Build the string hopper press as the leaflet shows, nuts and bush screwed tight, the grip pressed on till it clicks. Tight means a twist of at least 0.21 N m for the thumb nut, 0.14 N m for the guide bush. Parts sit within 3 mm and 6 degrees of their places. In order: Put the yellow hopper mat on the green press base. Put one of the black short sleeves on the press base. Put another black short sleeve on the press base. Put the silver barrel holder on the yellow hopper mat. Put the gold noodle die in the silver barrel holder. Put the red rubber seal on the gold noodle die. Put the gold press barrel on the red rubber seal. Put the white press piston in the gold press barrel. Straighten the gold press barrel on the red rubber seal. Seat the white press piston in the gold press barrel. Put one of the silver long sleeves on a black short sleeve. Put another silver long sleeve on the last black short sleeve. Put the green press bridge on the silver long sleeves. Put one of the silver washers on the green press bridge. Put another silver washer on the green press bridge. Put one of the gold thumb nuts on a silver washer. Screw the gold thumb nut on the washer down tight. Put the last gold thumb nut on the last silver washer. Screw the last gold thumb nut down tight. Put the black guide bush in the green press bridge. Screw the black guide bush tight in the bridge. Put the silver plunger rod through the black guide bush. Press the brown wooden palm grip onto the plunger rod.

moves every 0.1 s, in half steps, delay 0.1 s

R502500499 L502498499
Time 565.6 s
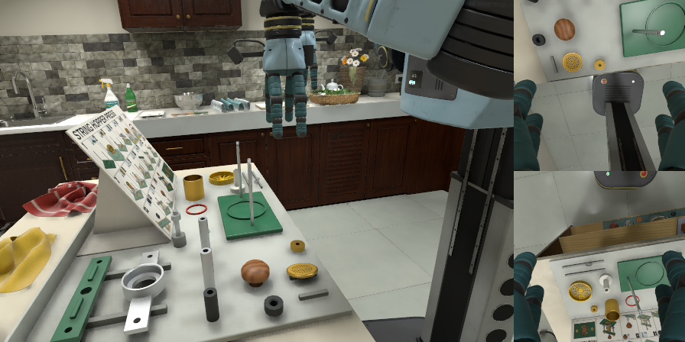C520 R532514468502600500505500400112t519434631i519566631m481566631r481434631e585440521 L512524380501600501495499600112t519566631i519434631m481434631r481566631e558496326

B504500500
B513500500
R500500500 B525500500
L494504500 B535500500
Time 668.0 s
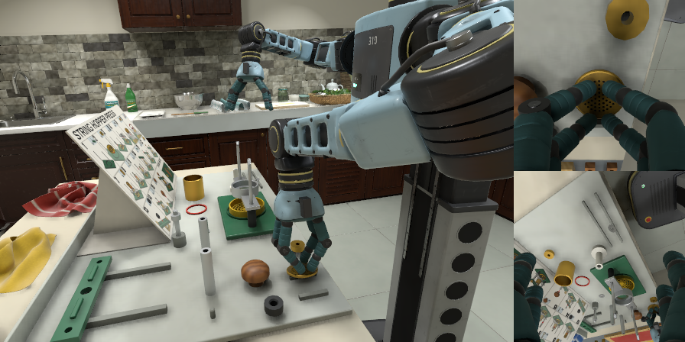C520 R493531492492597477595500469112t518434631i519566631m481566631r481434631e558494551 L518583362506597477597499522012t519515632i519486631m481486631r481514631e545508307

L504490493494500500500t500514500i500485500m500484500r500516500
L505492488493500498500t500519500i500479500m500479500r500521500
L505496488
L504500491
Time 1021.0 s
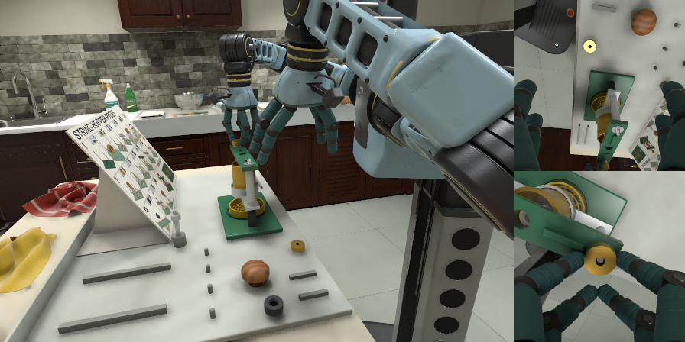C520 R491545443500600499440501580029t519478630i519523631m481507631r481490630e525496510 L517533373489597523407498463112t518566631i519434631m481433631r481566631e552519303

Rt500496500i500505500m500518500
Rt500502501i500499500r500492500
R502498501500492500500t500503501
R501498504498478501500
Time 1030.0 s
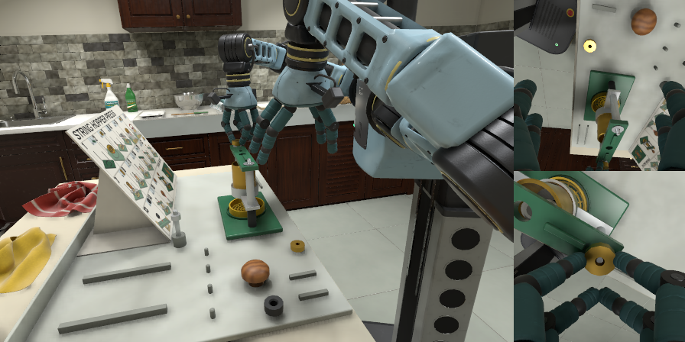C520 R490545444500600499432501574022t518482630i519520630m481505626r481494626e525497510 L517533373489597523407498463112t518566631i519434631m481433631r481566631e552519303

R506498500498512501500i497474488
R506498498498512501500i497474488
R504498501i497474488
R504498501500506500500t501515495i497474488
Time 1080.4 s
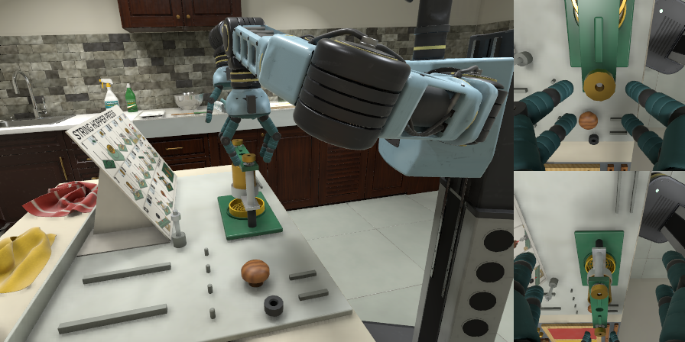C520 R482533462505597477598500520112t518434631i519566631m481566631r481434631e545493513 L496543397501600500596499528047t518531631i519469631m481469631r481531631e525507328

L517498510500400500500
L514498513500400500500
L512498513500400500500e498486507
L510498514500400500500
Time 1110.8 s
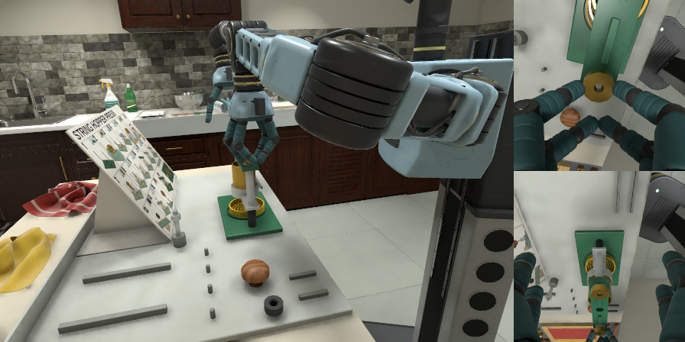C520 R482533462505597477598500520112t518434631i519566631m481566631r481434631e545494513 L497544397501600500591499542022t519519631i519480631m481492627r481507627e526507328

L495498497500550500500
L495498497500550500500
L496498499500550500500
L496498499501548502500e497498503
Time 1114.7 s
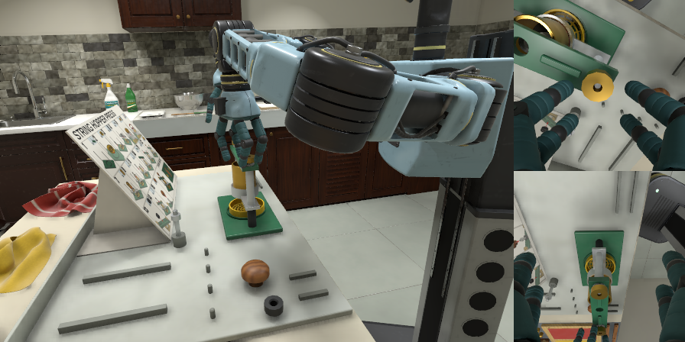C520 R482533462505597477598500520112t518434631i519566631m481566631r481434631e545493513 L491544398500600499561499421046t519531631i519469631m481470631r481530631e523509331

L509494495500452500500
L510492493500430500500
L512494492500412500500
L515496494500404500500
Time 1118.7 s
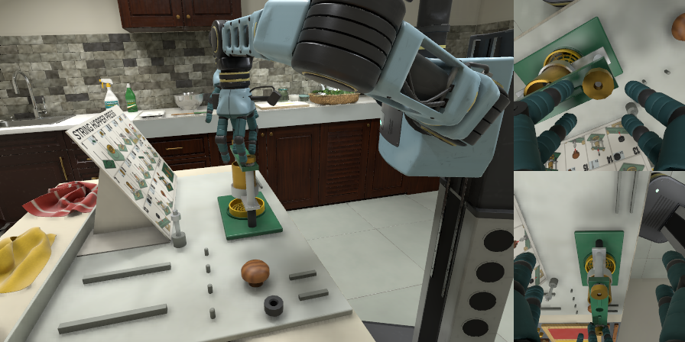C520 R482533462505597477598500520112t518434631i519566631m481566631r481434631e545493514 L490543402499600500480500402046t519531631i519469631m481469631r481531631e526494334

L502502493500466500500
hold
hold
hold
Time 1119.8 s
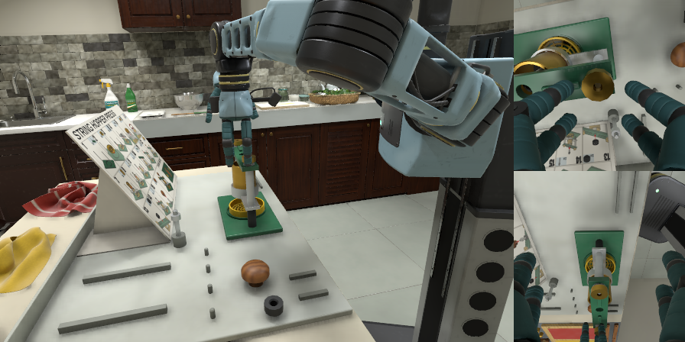C520 R482533462505597477598500520112t518434631i519566631m481566631r481434631e545494513 L490544401499600500504500400046t519531631i519469631m481469631r481531631e527494333

Lt500494500i500505500m500505500r500495500
L504500501t500495500
Lt500495500i500506500m500505500
Lt500495500i500506500m500506500r500495500
Lt500495500i500506500m500506500
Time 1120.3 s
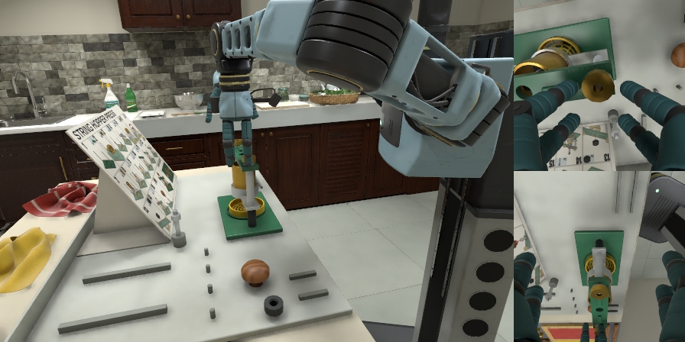C520 R482533462505597477598500520112t518434631i519566631m481566631r481434631e545494513 L490544401499600500504500400037t519526631i519473631m481473631r481527631e527494333

Lt500495500i500506500m500506500r500496500
Lt500495500i500506500m500506500r500496500
Lt500495500i500501499m500506499r500496500
Lt500501500m500506500r500496500
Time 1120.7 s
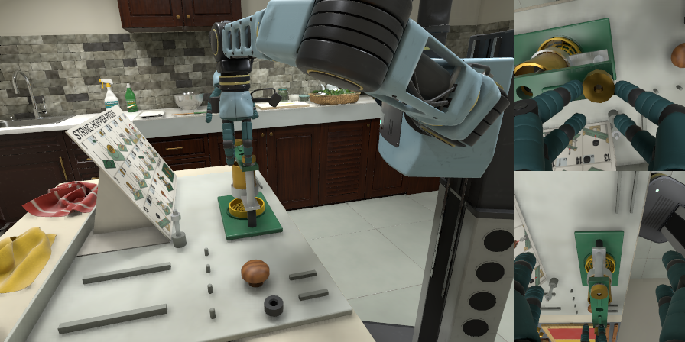C520 R482533463505597477598500520112t518434631i519566631m481566631r481434631e545493513 L490544401499600500504500400025t519520631i519478632m481481631r481522631e527494333

Lt500501500m500505500r500496500
Lm500505500r500496500
Lm500505500r500496500
Li500500501m500505500r500496500
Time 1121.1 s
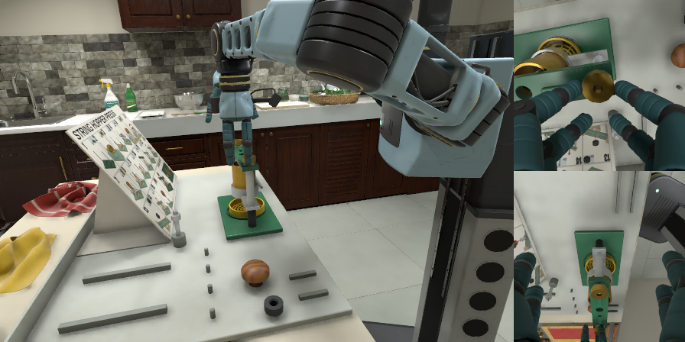C520 R482533462505597477598500520112t518434631i519566631m481566631r481434631e545494513 L490544401499600500504500400027t519521631i519477631m481486631r481518631e527494333

Lm500505500r500496500
Lm500505500r500496500
Lm500505500r500501501
Lt500497499i500505498m500503498r500498499
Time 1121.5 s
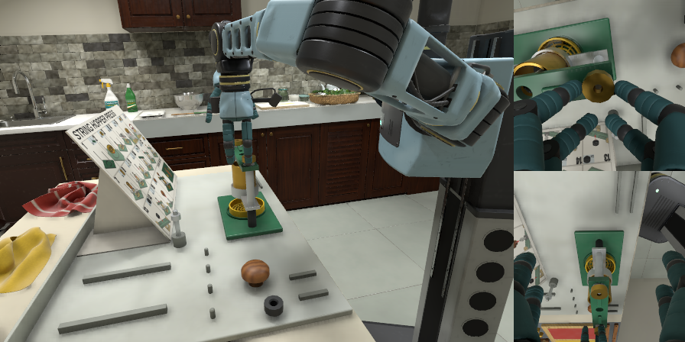C520 R482533462505597477598500520112t518434631i519566631m481566631r481434631e545493513 L490544401499600500504500400027t519521631i519477632m481492631r481513631e527494333

Lt500493498i500511497m500507496r500492497
Lt500489497i500516495m500511494r500486495
Lt500490497i500516495m500511495r500487495
Lm500510495
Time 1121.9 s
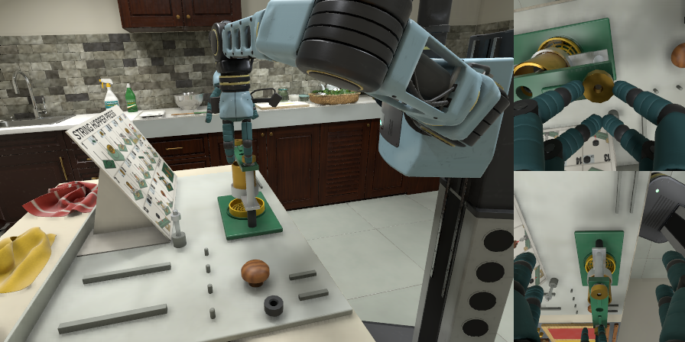C520 R482533462505597477598500520112t518434631i519566631m481566631r481434631e545494513 L490544401499600500504500400023t519519631i519479631m481497629r481509630e527494333

Li500516495
hold
hold
L503498503500516500500
L504498505500532500500
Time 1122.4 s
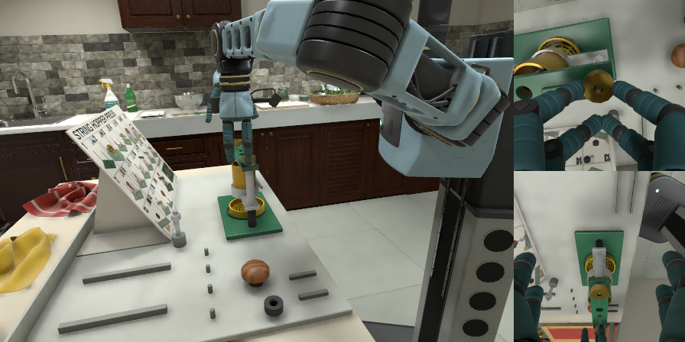C520 R482533462505597477598500520112t518434631i519566631m481566631r481434631e545493513 L490544401499600500504500400022t519518631i519480631m481498628r481507629e527494333

L504498507500544500500
L505498509500548500500
L505498509500550500500
L507498509500550500500
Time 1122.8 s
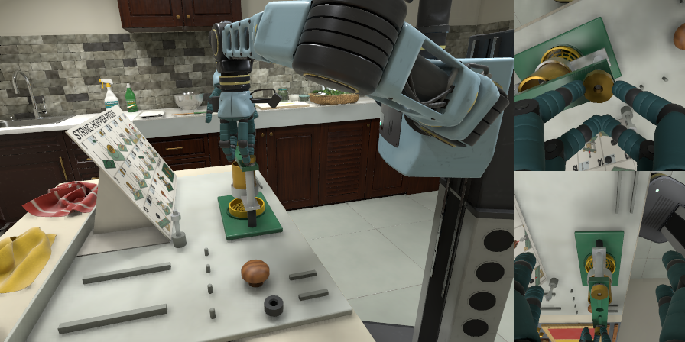C520 R481533462505597477598500520112t518434631i519566631m481566631r481434631e545493514 L491544402499600500480500402022t519518631i519480631m481498628r481507629e526495334

L507498509500550500500
L507498509500550500500
L507498509500550500500
L507498509500548500500
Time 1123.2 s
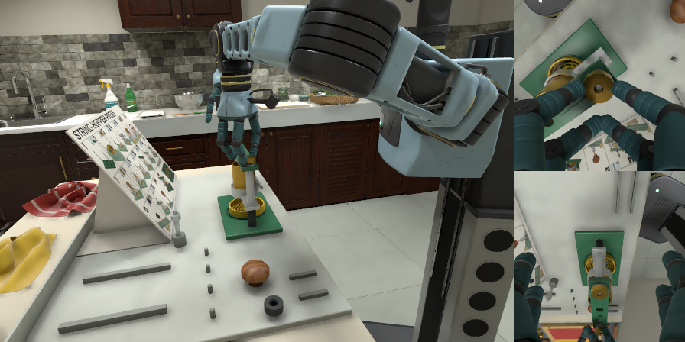C520 R482533462505597477598500520112t518434631i519566631m481566631r481434631e545493514 L491544403499600500449500414022t519519631i519480631m481498628r481507629e525496335

L507498509498548501500e496498507
L506496507501548502500
L508496506501550502500
L510498506500550500500
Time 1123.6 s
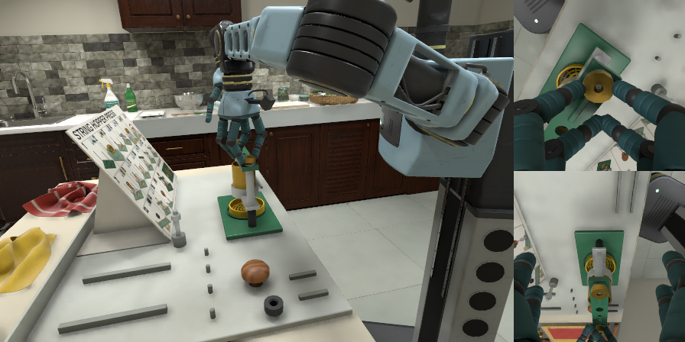C520 R482533462505597477598500520112t518434631i519566631m481566631r481434631e545493514 L492544404499600500429499430022t519518631i519480631m481498628r481507629e524496335

L510498506500550500500
L510498506500548500500
L512498505500548500500
L512498505500548500500
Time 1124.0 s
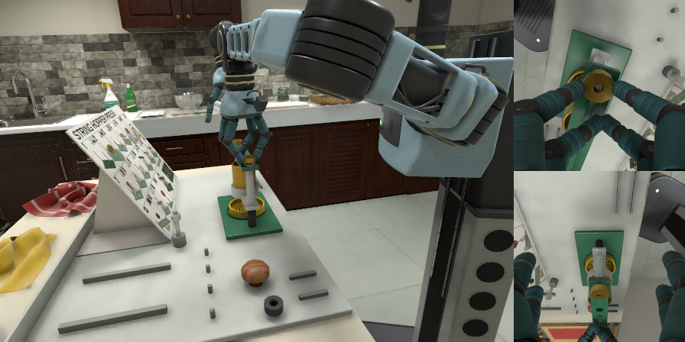C520 R482533462505597477598500520112t518434631i519566631m481566631r481434631e545493514 L493544405499600501410499456022t519519631i519480631m481498628r481507629e524497335

L512498505500550500500
L511498503500550500500
L513498503500550500500
L513498503498548501500
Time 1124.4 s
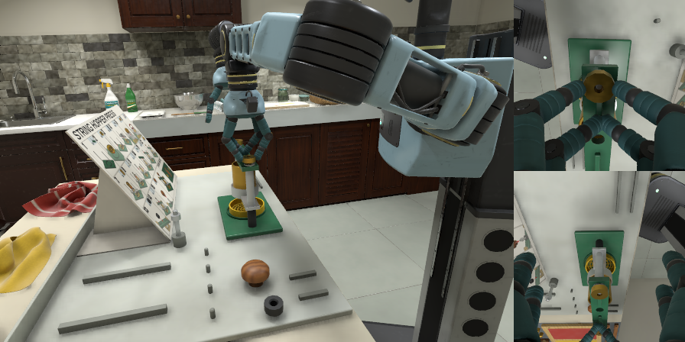C520 R482533462505597477598500520112t518434631i519566631m481566631r481434631e545493514 L495544405499600501401499484022t519519631i519481631m481498628r481507629e524498335

L513498503498548501500
L513498501500548500500e500498500
L513498501500550500500
L512496499500550500500
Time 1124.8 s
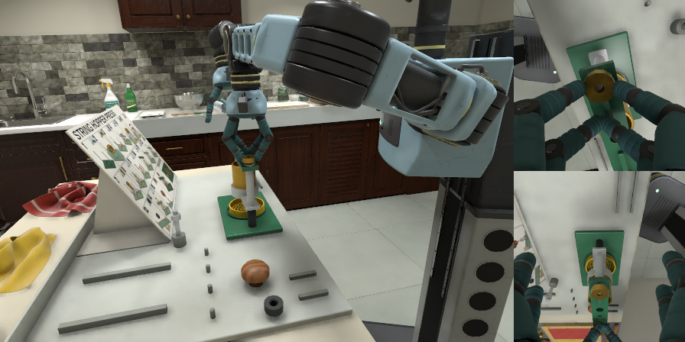C520 R481533462505597477598500520112t518434631i519566631m481566631r481434631e545493514 L496544405499600501401499513022t519519631i519481631m481498628r481507629e524498335

L510498499500550500500
L510498499500548500500
L510498499500548500500
L510498497500548500500
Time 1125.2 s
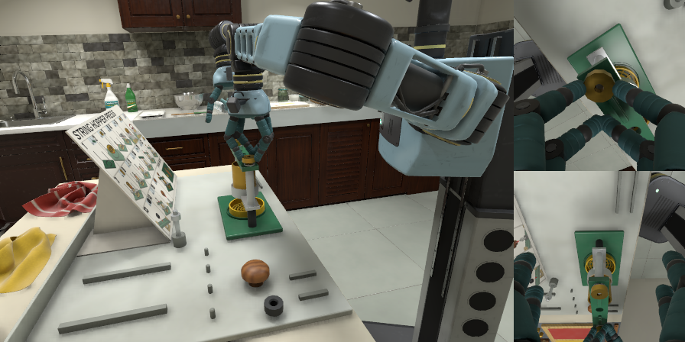C520 R482533462505597477598500520112t518434631i519566631m481566631r481434631e545493514 L497544405500600501407499537022t519519631i519481631m481498628r481507629e524499335

L512498497500550500500
L512498497500550500500
L510498497501550502500
L509498495500548500500
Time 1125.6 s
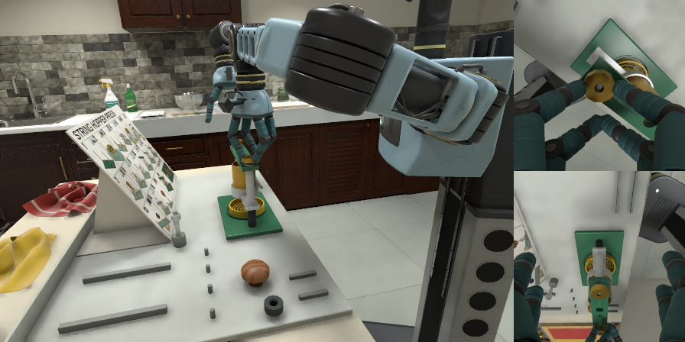C520 R482533462505597477598500520112t518434631i519566631m481566631r481434631e545493514 L498544404500600501424499565022t519519631i519481631m481498628r481507629e524500333

L509498495500548500500
L509498495500548500500
L509496495500550500500
L509498493500550500500
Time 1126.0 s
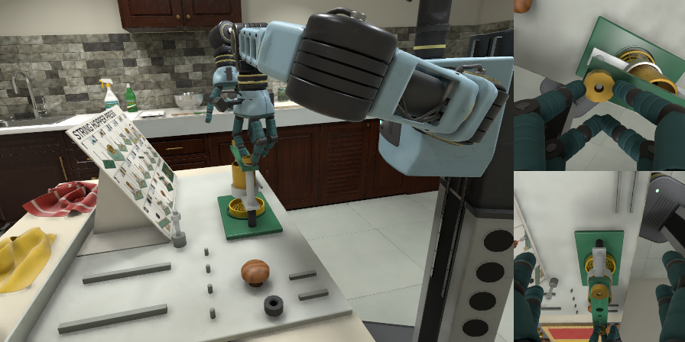C520 R481533462505597477598500520112t518434631i519566631m481566631r481434631e545493514 L499544403500600502446499584022t519519631i519481631m481498628r481507629e524502332

L509498495498550501500
L507498496499546502500e503500497
L508498498501532502500
L506498498500518500500
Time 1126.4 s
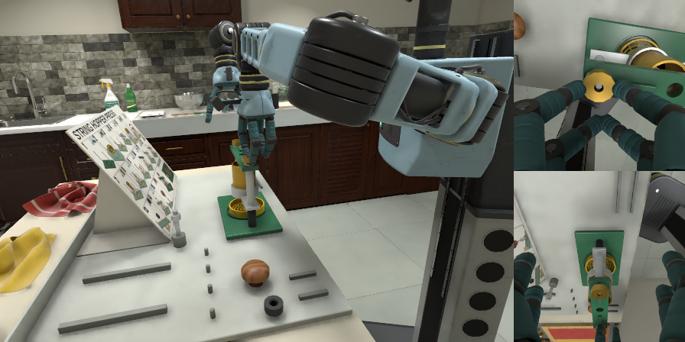C520 R481533462505597477598500520112t518434631i519566631m481566631r481434631e545493514 L500544402500600501468499595022t519519631i519481631m481498628r481507629e524502332

L504498501
hold
hold
L504498499500516500500
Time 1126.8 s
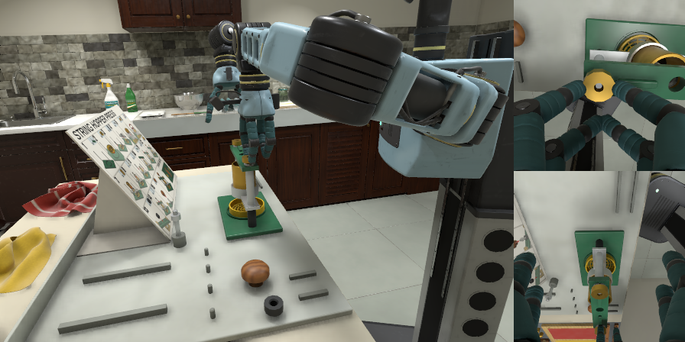C520 R481533462505597477598500520112t518434631i519566631m481566631r481434631e545494513 L500544402501600501473499596022t519519631i519481631m481498628r481507629e525502331

L503498495500532500500
L504498493500544500500
L504498493500548500500
L504498493501548502500
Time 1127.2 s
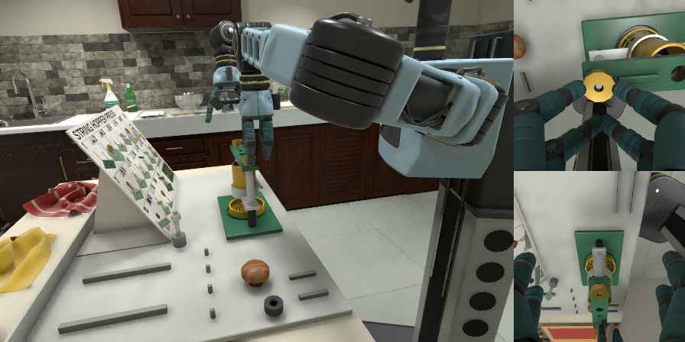C520 R482533462505597477598500520112t518434631i519566631m481566631r481434631e545494513 L500544401501600501491499600022t519519631i519481631m481498628r481507629e525503331

L504498493501548502500
L502498493500548500500
L502498493500550500500
L502498493500550500500
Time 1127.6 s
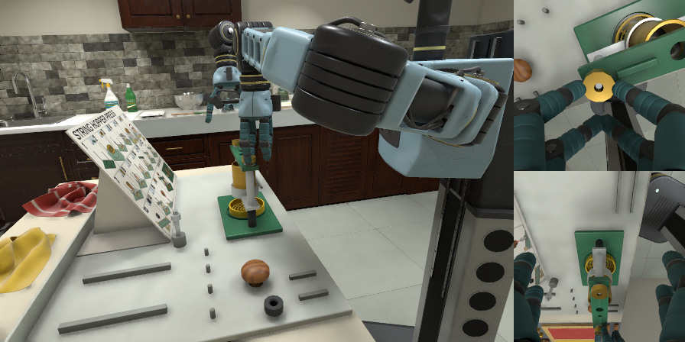C520 R482533462505597477598500520112t518434631i519566631m481566631r481434631e545494513 L500544400501600501519499598022t519519631i519481631m481498628r481507629e525504330

L502498493500550500500e501500496
L500498494500550500500
L500496494500550500500
L500496494500550500500
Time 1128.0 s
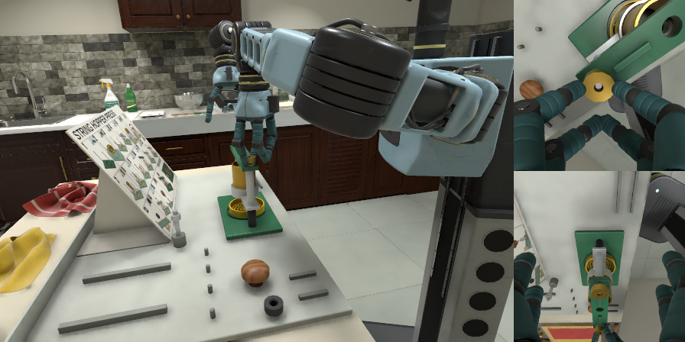C520 R481533462505597477598500520112t518434631i519566631m481566631r481434631e545493514 L499544399501600501547499588022t519519631i519480631m481498628r481507629e526505329

L500498494501548502500
L498498494501548502500
L498498494501548502500
L498498494500550500500
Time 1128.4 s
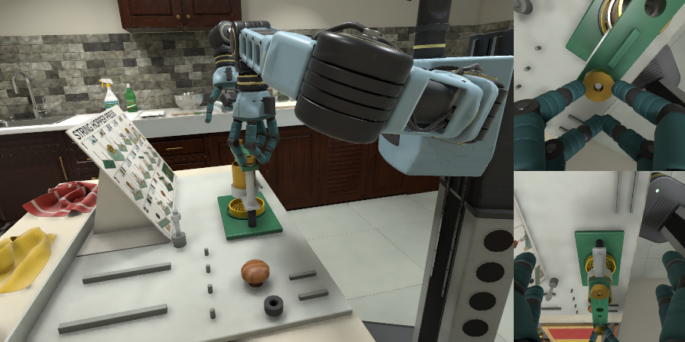C520 R481533462505597477598500520112t518434631i519566631m481566631r481434631e545493514 L498544397501600501572499569022t519518631i519480631m481498628r481507629e526506328

L496498495500550500500
L496498495500550500500i501515494r500492496
L497498497500550500500
L497498497498550501500i501515494
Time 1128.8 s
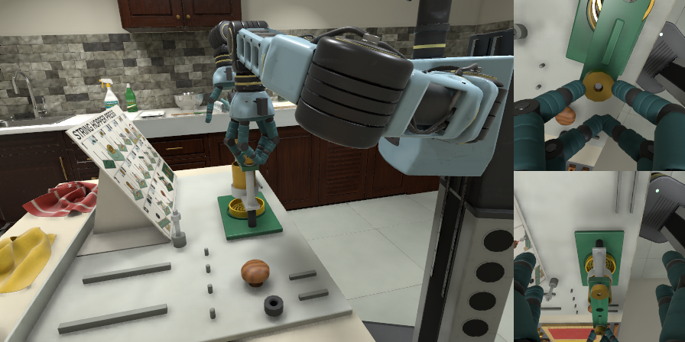C520 R482533462505597477598500520112t518434631i519566631m481566631r481434631e545493514 L497544397501600500587499548022t519518631i519480631m481498628r481507629e526507327

L495498497498550501500i501515494
L495496497500548500500i501516494e499498502
L496496499500548500500i501516494
L496496499501548502500i501516495
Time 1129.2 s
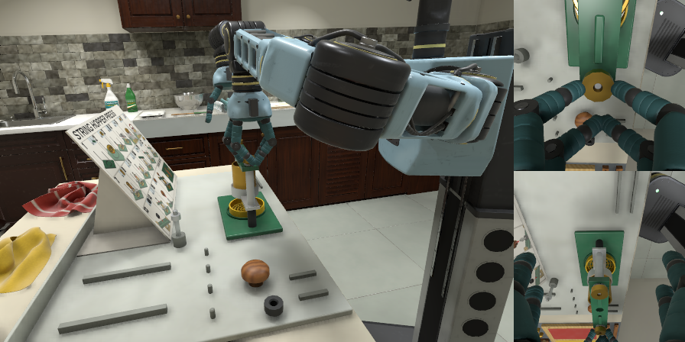C520 R482533462505597477598500520112t518434631i519566631m481566631r481434631e545493514 L496544396501600499598499521022t519518631i519480631m481498628r481507629e526508328

L496498499501550502500i501516495
L496498501500550500500i501516494
L496498501500550500500i501516494
L494498502500550500500i502516494
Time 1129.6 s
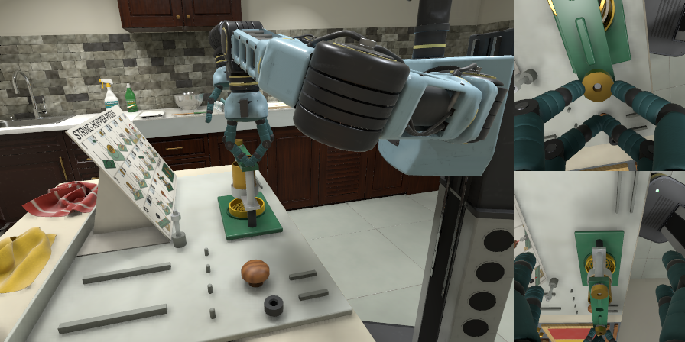C520 R481533462505597477598500520112t518434631i519566631m481566631r481434631e545493514 L495544396501600499599499489022t519518631i519480631m481498628r481507629e525508328

L497498503500550500500i502516494
L497498503500550500500i502516494
L495498504500550500500i502516494
L495498504500550500500i502516494
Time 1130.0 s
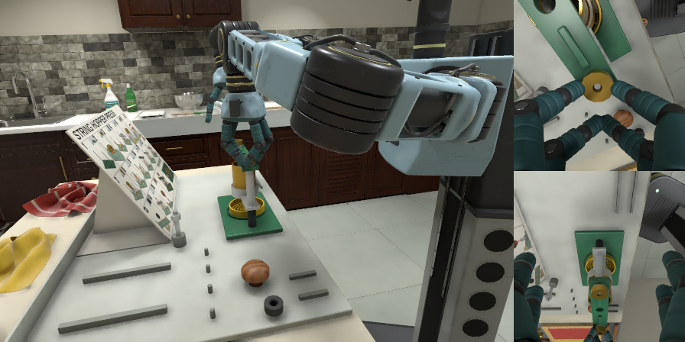C520 R481533462505597477598500520112t518434631i519566631m481566631r481434631e545493514 L493545397501600499593499464022t519518631i519480631m481498628r481507629e525509329

L495498505500548500500i502516494
L495498505501548502500i502516494
L496496507501550502500i502516494e496496507
L498496507500550500500i502516494
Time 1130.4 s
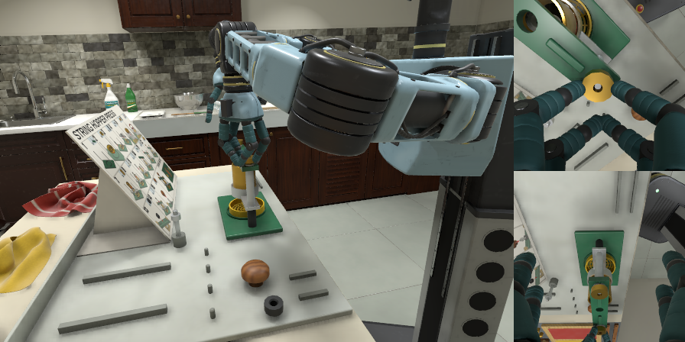C520 R482533462505597477598500520112t518434631i519566631m481566631r481434631e545493514 L492545397500600499579499439022t519518631i519480631m481498628r481507629e524509330

L498498507500548500500i502516494
L499498504500534500500i502516494
Li502516495
Li502515495
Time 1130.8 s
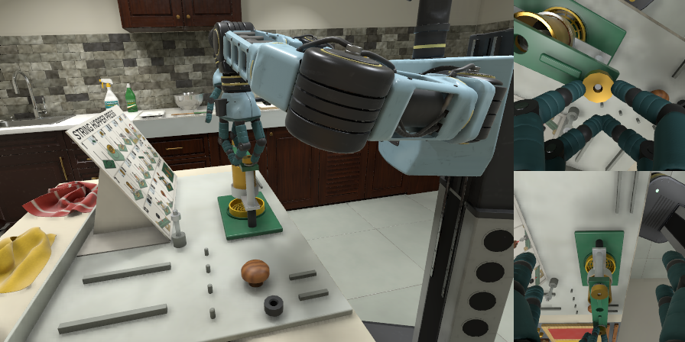C520 R482533462505597477598500520112t518434631i519566631m481566631r481434631e545493514 L491544398500600499562499421022t519518631i519480631m481498628r481507629e523509331

Li502515495
Li502516494
Li502516494
Lt500496499i501508498m500504498r500496498
Lt500499500i500499500m500501500r500501500
Lt500502500i500498500m500498500r500502500
L502498501t500504500i500496500m500496500r500504500
Lt500511500i500490500m500483501r500515501
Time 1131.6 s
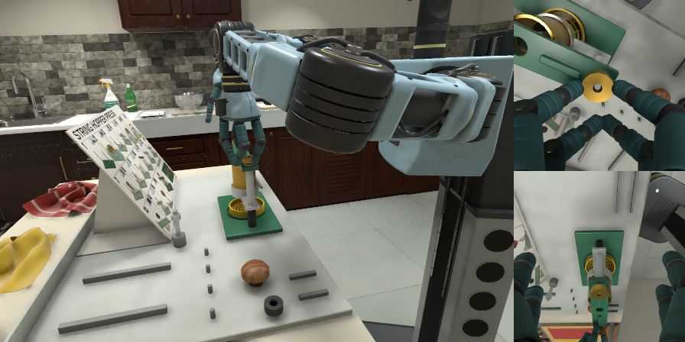C520 R482533462505597477598500520112t518434631i519566631m481566631r481434631e545493514 L492544398500600499561499421026t519520631i519477631m481497629r481509629e523509331

Lt499511500i500489499m500478502r500517501
Lt499505500i500495500m500480502
Li500501500m500487501r500508501
hold
